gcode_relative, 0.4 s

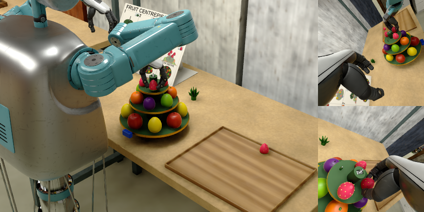R 414 -81 1070, 0 0 -100, 64 -77 0, 25, tips 15 27 124, 21 68 125, 4 66 125. L 458 239 1184, 0 0 -100, -53 85 0, 55, tips 15 -12 124, 21 -81 125, 4 -82 125. Base. Camera -697 -1176 1897, 62 60 -51, 69 -73 -2

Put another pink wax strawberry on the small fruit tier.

T1 G91 G1 X-0.1 Y1.2 Z-7.3 A0.0 B0.0 C0.0 S9.6
T1 M100 (thumb) 1.4 1.8 -0.4
T1 M100 (index) 0.1 -1.5 -0.8
T1 M100 (middle) -0.7 -1.1 -0.5
T2 G91 G1 X0.0 Y0.0 Z0.0 A0.0 B0.0 C0.0 S55.4
